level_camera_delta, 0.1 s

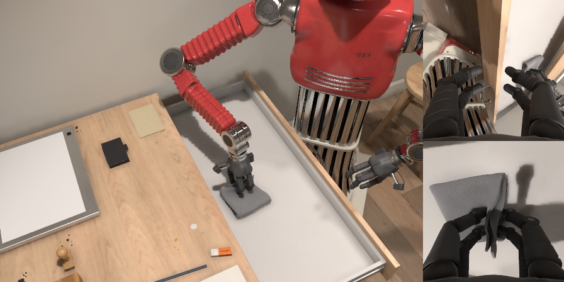R 48 1244 841, 6 99 -16, -41 17 90, 7, tips 19 -15 144, 18 8 142, -18 11 143, -18 -12 144. L 416 1156 792, -58 81 6, -77 -53 -34, 39, tips 19 27 146, 18 -27 146, -18 -28 146, -18 28 146. Camera 1793, -3 76 65, 100 4 0

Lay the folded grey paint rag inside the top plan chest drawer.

R499484500500500500502t500500501i500503502m500500501r500501500 L500500500500500500501m500499500r500500500
